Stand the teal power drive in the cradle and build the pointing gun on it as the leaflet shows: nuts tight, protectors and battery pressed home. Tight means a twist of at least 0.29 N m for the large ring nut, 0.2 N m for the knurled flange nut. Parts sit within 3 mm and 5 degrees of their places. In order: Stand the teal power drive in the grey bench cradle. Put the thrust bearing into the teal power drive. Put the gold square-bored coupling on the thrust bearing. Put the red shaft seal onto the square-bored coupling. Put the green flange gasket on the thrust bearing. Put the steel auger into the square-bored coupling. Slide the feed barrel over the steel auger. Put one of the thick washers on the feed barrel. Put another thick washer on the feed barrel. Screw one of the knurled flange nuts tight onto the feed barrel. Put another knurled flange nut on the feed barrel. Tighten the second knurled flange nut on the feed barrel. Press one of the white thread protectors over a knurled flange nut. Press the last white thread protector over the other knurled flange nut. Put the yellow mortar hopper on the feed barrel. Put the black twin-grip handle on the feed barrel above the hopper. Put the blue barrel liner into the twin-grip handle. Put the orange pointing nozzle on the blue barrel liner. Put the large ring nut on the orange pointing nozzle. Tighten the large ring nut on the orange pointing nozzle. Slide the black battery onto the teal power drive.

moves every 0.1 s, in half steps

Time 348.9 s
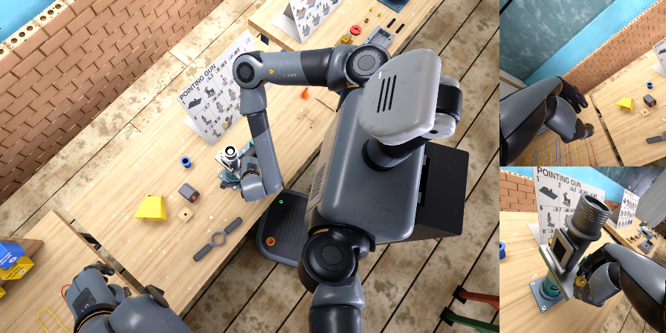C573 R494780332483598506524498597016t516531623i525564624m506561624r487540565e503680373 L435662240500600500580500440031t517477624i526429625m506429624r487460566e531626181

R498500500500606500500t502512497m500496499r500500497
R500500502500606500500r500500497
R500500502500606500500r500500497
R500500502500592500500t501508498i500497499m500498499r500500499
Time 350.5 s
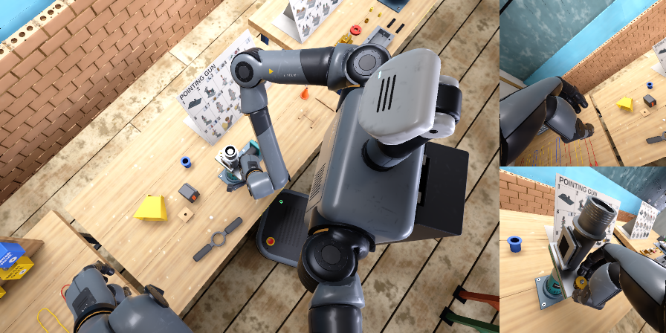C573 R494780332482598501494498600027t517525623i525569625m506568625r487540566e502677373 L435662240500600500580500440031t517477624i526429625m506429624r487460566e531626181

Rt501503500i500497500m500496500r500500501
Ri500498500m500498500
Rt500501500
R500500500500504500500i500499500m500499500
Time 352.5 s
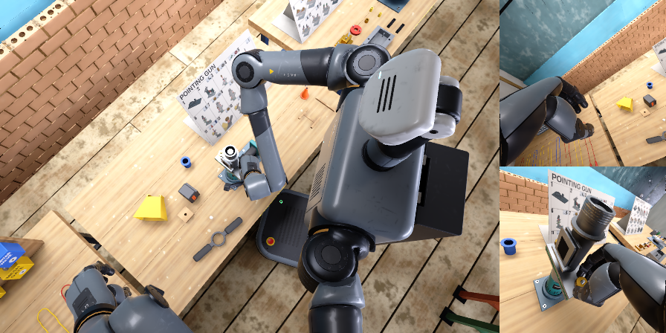C573 R493780332482598502498498600017t518530624i525563624m506563624r487541564e502678373 L435662240500600500580500440031t517477624i526429625m506429624r487460566e531626181

R502500502500502500500r500500497
R502500500500556500500t500511497r500500497
R502500500500592500500t500509498i500498500m500496499
R502500500500606500500t500508498r500500497
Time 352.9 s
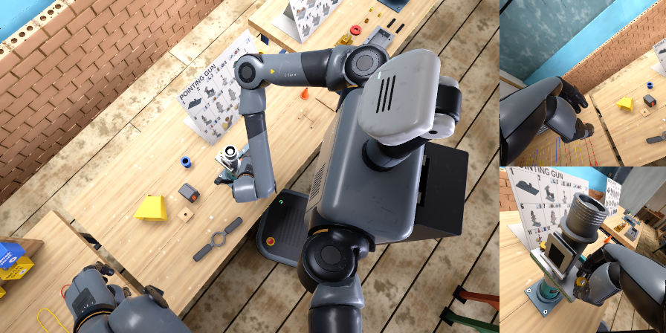C573 R493780332484598509543499590016t517530624i525563624m506563624r487541561e504683374 L435662240500600500580500440031t517477624i526429625m506429624r487460566e531626181

R500500500500606500500t500507498i500499500m500497499
R500500500500606500500t501505499m500498500r500501497
R500500500500592500500t501503499i500499500m500499500r500501499
R500500502500548500500t501501500i500499500r500500501
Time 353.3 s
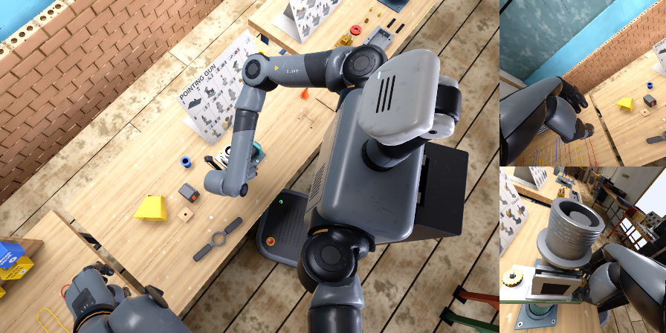C573 R494780332494598518592499540017t516529624i525563624m506562624r487542558e509690377 L435662240500600500580500440031t517477624i526429625m506429624r487460566e531626181

R502500502498496500500t501500500i500501500m500501500
R502500502498444500500t501500500i500502500m500502500e484482488
R502500500500408500500t500499500i500503500m500503500
R502500500500394502500t500498500i500503500m500503500
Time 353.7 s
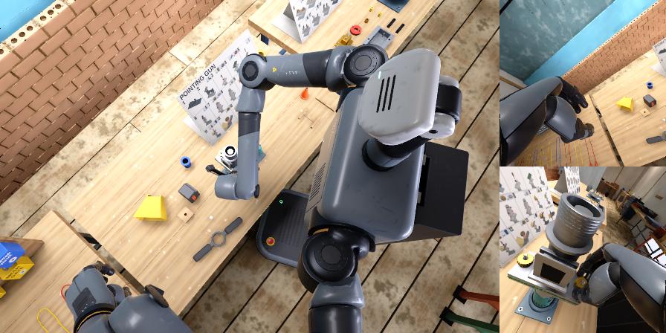C573 R494780332487598512564499577022t517527624i525565624m506565624r487541560e507687376 L435662240500600500580500440031t517477624i526429625m506429624r487460566e531626181

R502500502500392502500t500502499i500499500m500500501r500499506
R502500502500392500500t500503499m500499500
R502498502500406500500t500503500m500498500r500500506
R502498502500450500500
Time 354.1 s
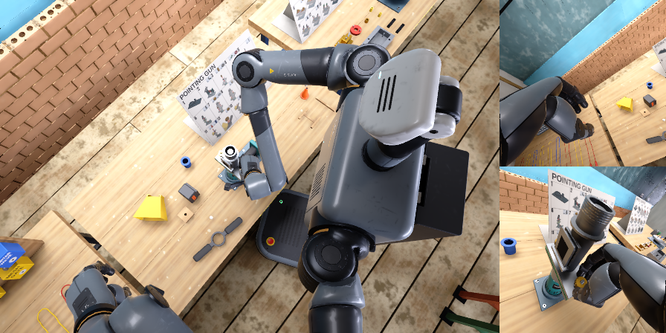C573 R494780332482598501497498600020t517528624i525564624m506564625r487540566e502679374 L435662240500600500580500440031t517477624i526429625m506429624r487460566e531626181

R502500500500502500500t500502500r500500501
R500500500500556500500t500507498i500497499m500497499r500500498
R498500498500592500500t501511497i500495499m500495498r500500497
R498502500500606500500t501509497i500496499m500496498r500500497
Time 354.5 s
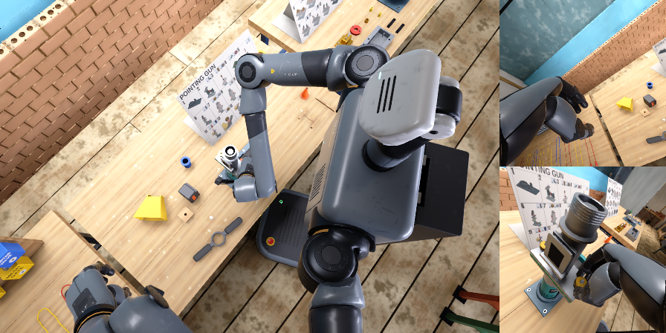C573 R494780332484598509542499591016t516530623i525563624m506562624r487540564e504683374 L435662240500600500580500440031t517477624i526429625m506429624r487460566e531626181

R500502500500608500500t502508498i500496499m500496499r500500497
R500500500500608500500r500500497
R500500500500592498500t501505499i500498499m500498499r500500499
R500500502500548498500t500501500i500499500m500500499r500500501
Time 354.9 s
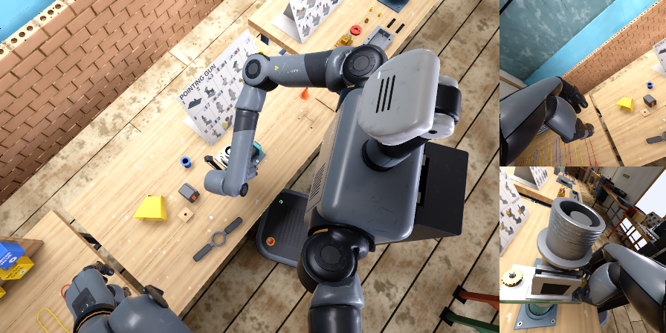C573 R494780332494598517592499540016t516529623i525562624m506562624r487540562e509690378 L435662240500600500580500440031t517477624i526429625m506429624r487460566e531626181

R502500502500498500500t499500500i500501500m500501500r500500502
R502500502500444502500t500499500i500502500m500502500e484482486
R502500500500408502500t500499499i500503500m500503500
R502500500500394500500t500498499i500504500m500503500
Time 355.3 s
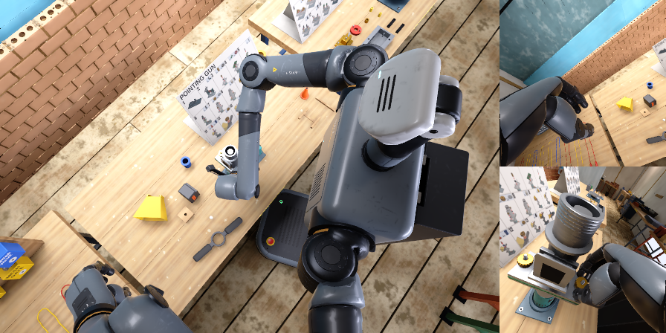C573 R494780332487598513564499577021t516527623i525565624m506564624r487540564e507687376 L435662240500600500580500440031t517477624i526429625m506429624r487460566e531626181

R504500500500390500500t501502500i500502501m500501501r500500503
R502500502500392500500t501507500i500498500m500498500r500500502
R502500502500408500500t502512498i500495499m500495499r500500499
R502498502500450500500t500499500i500498500m500499500r500500501
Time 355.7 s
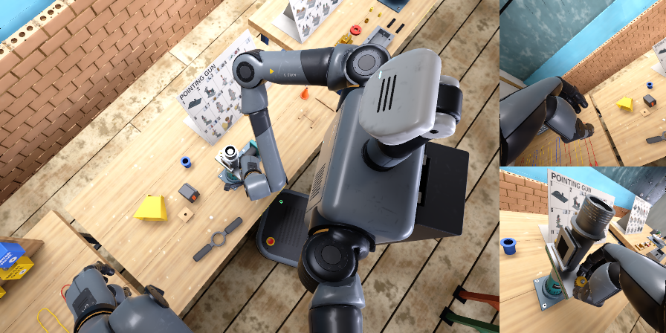C573 R493780332482598501498498600017t518530623i525564624m506563624r487540564e503679374 L435662240500600500580500440031t517477624i526429625m506429624r487460566e531626181

R502500502500502500500t500503499m500499500r500500501
R500500500500556500500t500508498i500497499m500497499r500500499
R500500500500592500500t500511497i500496498m500496498r500500497
R498500500500604500500t501512497i500495498m500495498
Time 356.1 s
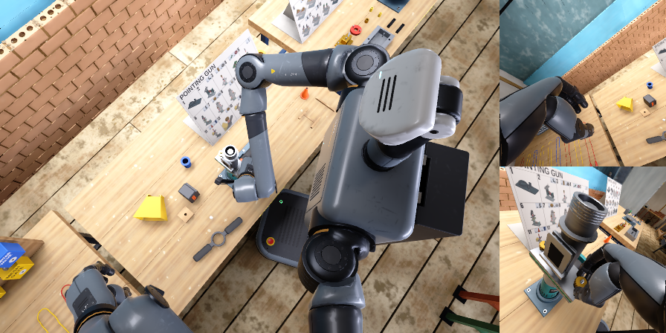C573 R494780332484598509543499590016t516530623i525563624m506562623r487540563e505683374 L435662240500600500580500440031t517477624i526429625m506429624r487460566e531626181

R498500500500606500500i500496499r500500497
R500500500500608500500t503511497r500500497
R500500500500594500500t502507498i500497499m500498499r500500499
R502500502500550498500t500502500i500499500m500499500r500500501
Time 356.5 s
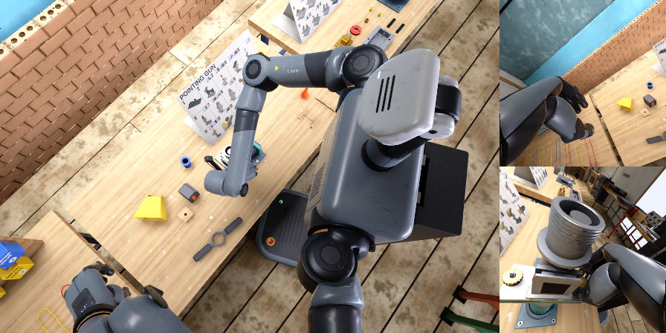C573 R494780332493598517592499540016t516530623i525563624m506562623r487540561e510690378 L435662240500600500580500440031t517477624i526429625m506429624r487460566e531626181

R502500502500498500500t500499500i500501500m500501500r500500502
R504500502500444500500t500499500i500502500m500502500
R504500502500406500500t500499500i500503500m500503500e476472482
R502500500500394500500t500499500m500503500
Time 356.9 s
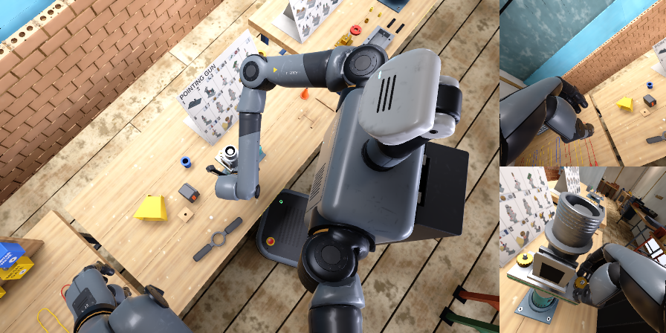C573 R494781332487598513564499577022t516527623i525565624m506564623r487540563e507688376 L435662240500600500580500440031t517477624i526429625m506429624r487460566e531626181

R502500500500392500500t500500499i500501500
R502500502500392500500
R502498504500406500500t500499500i500501500m500502500r500500502
R502498502500446500500t501498501i500502501m500503501r500500503
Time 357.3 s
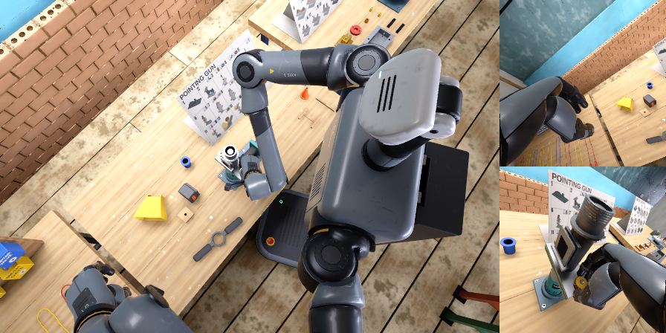C573 R494780332482598502497498600024t516526623i525566624m506567624r487540564e503679374 L435662240500600500580500440031t517477624i526429625m506429624r487460566e531626181

hold
Ri500502501r500500502
Ri500501500
Rt500505500i500496500m500496500r500500501
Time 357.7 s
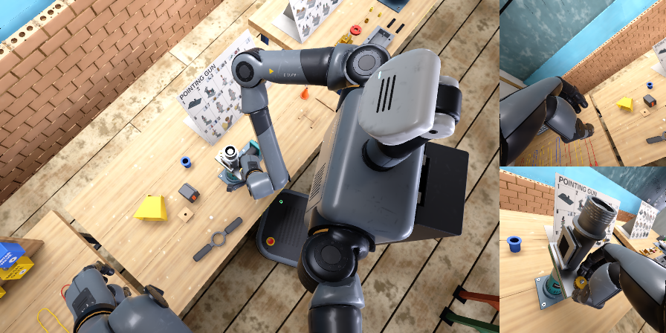C573 R494780332482598501494498600027t517525624i525568625m506568624r487540566e502678374 L435662240500600500580500440031t517477624i526429625m506429624r487460566e531626181

Rt500504500i500497500m500499500
Rt500501500i500499500
R500500500500504500500t500501500i500499500m500499500
R498500500500518500500t501506498i500496499m500496499r500500499
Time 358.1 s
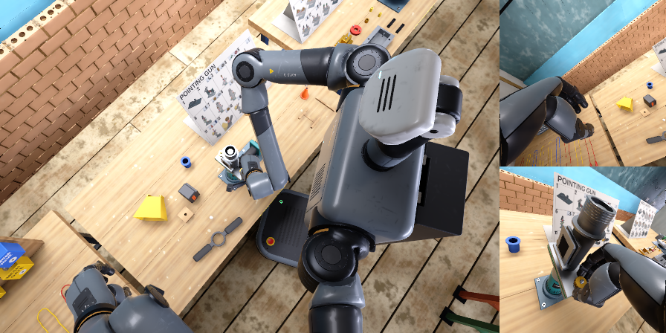C573 R494780332482598502498498600022t517528624i525565625m506566624r487540567e502678374 L435662240500600500580500440031t517477624i526429625m506429624r487460566e531626181

R498500500500556500500t501511497i499494498m500494498r500500497
R498500500500592502500t501513496i499494498m500494498
R500500500500606500500m500496499r500500497
R500500500500606500500r500500497
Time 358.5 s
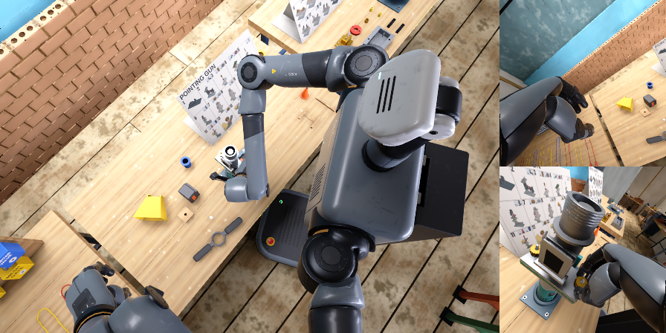C573 R493780332486598512561499580016t516530623i525563624m506563624r487540563e506685375 L435662240500600500580500440031t517477624i526429625m506429624r487460566e531626181

R500500502500606500500t503511497r500500497
R500500502500592500500t502507498i500497499m500498499r500500499
R502500502500550500500t500502500i500499500m500499500r500500501
R502500502500498500500t500499500i500501500m500501500r500500502
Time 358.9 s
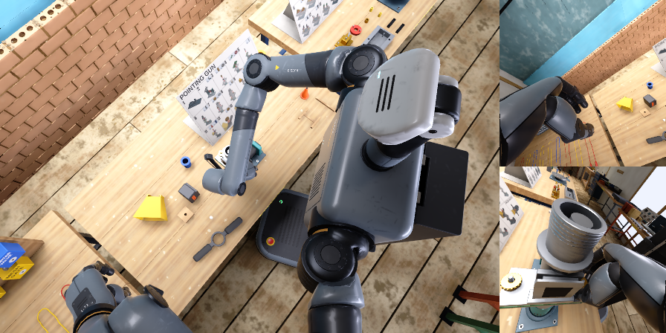C573 R494780332493598517592499539018t516529623i525563624m506563624r487540562e510691378 L435662240500600500580500440031t517477624i526429625m506429624r487460566e531626181

R504500502500444500500t500499500i500502500m500502500
R504500500500406500500t500499500i500503500m500503500e476474482
R502500500500392500500t500499499i500503500m500503500
R502500502500392500500t501501500i500501501m500501501r500500504
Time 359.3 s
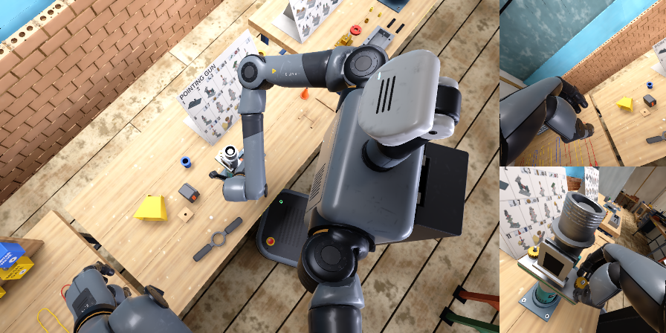C573 R493781332484598510547499588023t516527623i525566624m506566624r487540563e506686375 L435662240500600500580500440031t517477624i526429625m506429624r487460566e531627181

R502498502500392500500t501505499i500499500m500499500r500500503
R502498502500406500500t501509498i500496499m500496499r500501500
R502500502500450500500t501513497i500495498m500494498r500500497
R502500502500502500500i500496499r500500497
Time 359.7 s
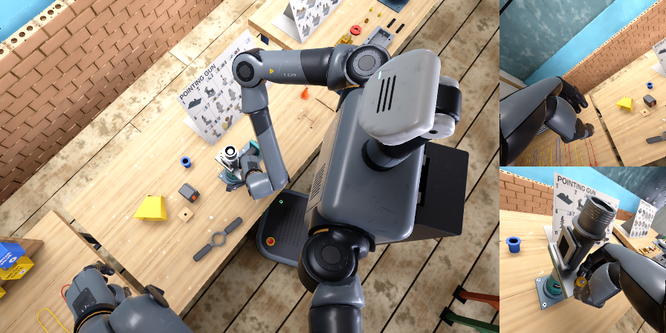C573 R493780332482598501497498600016t517530622i525564624m506562623r487541564e502679374 L435662240500600500580500440031t517477624i526429625m506429624r487460566e531626181

R500500500500556500500r500500497
R500500500500594500500i500496499r500500497
R500500500500606500500i500495499
R500502500500608500500t502511497r500500497
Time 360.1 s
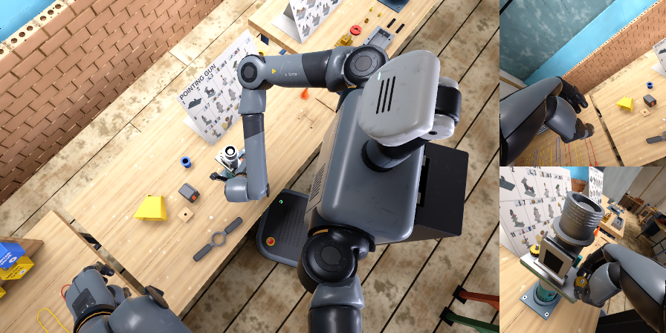C573 R493780332486598512560499580016t516531623i525564624m506562623r487541560e506686375 L435662240500600500580500440031t517477624i526429625m506429624r487460566e531626181

R500500502500606500500m500497499
R500500502500592500500t502507498i500497499m500498499
R502502502500550500500t500502500i500499500m500499500r500500501
R502500502500498500500t500499500i500501500m500501500r500500502
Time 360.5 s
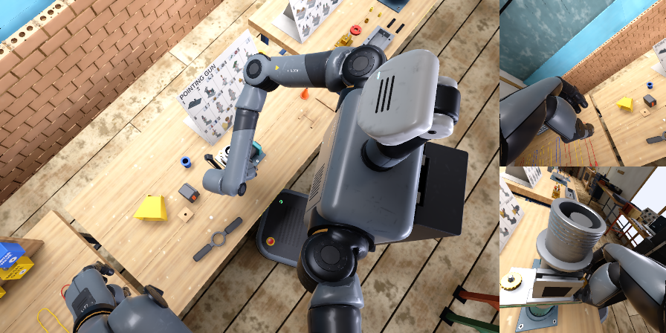C573 R494780332493598518592499540017t515529623i525564624m506562623r487541559e510691378 L435662240500600500580500440031t517477624i526429625m506429624r487460566e531626181

R504500502498444500500t500499500i500502500m500502500
R504502502498408500500t501499500i500503500m500503500e478474482
R502500500500394500500m500503500
R502498500500392500500i500498501m500500502r500499506
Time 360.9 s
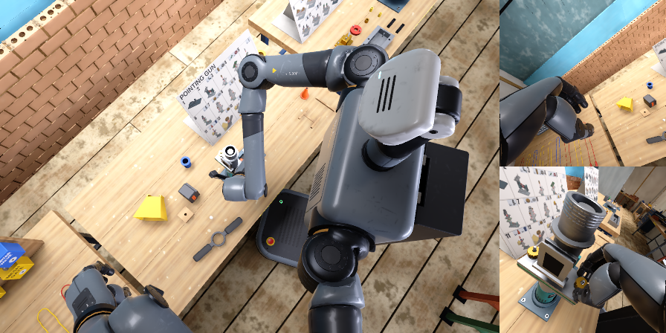C573 R493781332485598509547499588023t516527623i525566624m506565623r487541561e506686375 L435662240500600500580500440031t517477624i526429625m506429624r487460566e531626181

R502500500500392500500t501504500i500499500m500500501
R502500502500406500500t501508499i500498500m500498500r500500502
R502498502500448500500t501513497i500495498m500495498r500500497
R502498502500502500500t501512497m500495498r500500497
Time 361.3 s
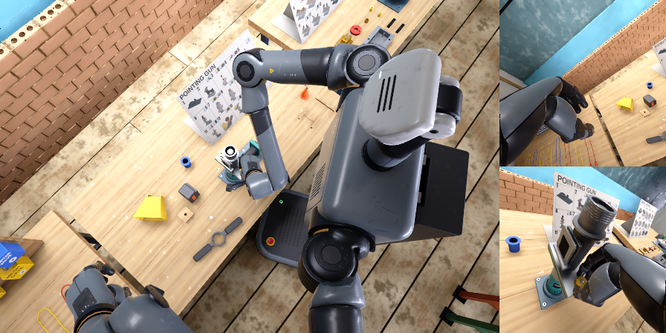C573 R494780332482598501497498600016t517531623i525564624m506563624r487540563e503679374 L435662240500600500580500440031t517477624i526429625m506429624r487460566e531626181

R500500500500556500500t501512497r500500497
R500500500500592500500r500500497
R500500500500606500500
R500500500500606500500i500496499r500500497
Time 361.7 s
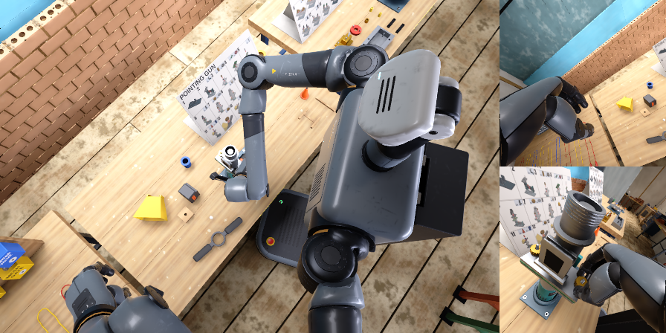C573 R493781332486598512560499580016t517531623i525563624m506562623r487540560e506686375 L435662240500600500580500440031t517477624i526429625m506429624r487460566e531626181

R500500500500606500500r500501498
R502500500500594500500t501508498i500497500m500498500
R502500502500550500500t500502500i500499500m500499500r500500501
R504500502500498500500t500499500i500501500m500501500r500499502
